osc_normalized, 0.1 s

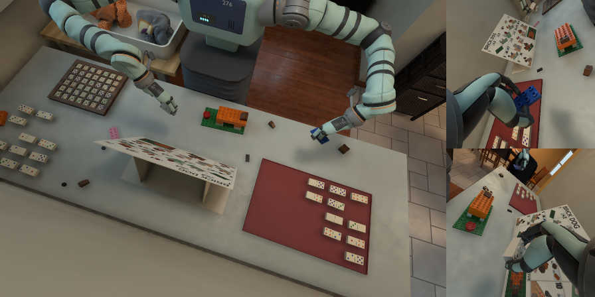R 402 -80 925, -7 3 -100, 36 93 0, 42, tips 12 11 105, 17 66 106, 3 66 105. L 342 463 926, 1 0 -100, -67 75 -1, 17, tips 14 -19 90, 14 -58 92, 6 -38 53. Base. Camera 777 199 1597, -39 -6 -92, -30 95 6

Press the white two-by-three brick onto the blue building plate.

[0.001, -0.001, 0.020, 0.008, 0.012, 0.001, 0.31, 0.000, 0.000, 0.000, 0.000, 0.000, 0.000, 0.000, 0.000, 0.000, 0.002, 0.001, 0.021, 0.008, 0.013, -0.002, 0.96, 0.000, 0.000, 0.000, 0.000, 0.000, 0.000, 0.000, 0.000, 0.000, 0.000, 0.000, 0.000]
